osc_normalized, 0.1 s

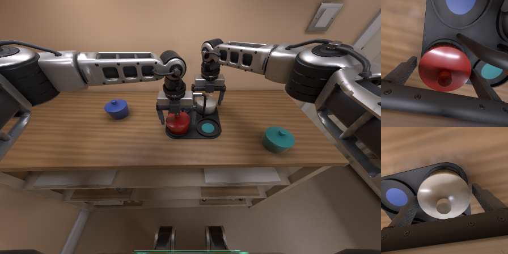R 584 -73 925, 0 0 -100, 0 -100 0, 106. L 465 48 926, 0 0 -100, -1 -100 0, 106. Base. Head 0 48. Camera 119 0 1277, 67 0 -74, 0 -100 0

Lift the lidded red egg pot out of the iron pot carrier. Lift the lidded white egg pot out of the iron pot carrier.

[0.000, 0.000, 0.000, 0.000, 0.000, 0.000, -0.50, 0.000, 0.000, 0.002, 0.000, 0.000, 0.000, -0.50, 0.000, 0.000, 0.000, 0.000, 0.000]
